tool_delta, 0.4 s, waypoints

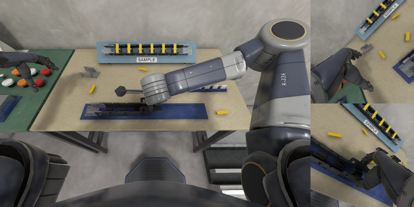R -18 448 282, -1 100 -8, -1 8 100, 51, tips 15 14 124, 24 79 125, 7 79 125, -10 43 56, -22 42 51. L -437 343 333, 0 100 0, -18 0 -98, 96, tips 15 12 123, 21 -106 124, 4 -106 125, -13 -107 122, -28 -104 102. Base. Head 0 58. Camera 1375, 0 85 53, 100 0 0

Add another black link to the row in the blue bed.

R500500505500501500485t501521496i499489498m500490498r500500500l500500500 L500500500 B500500500 E499499
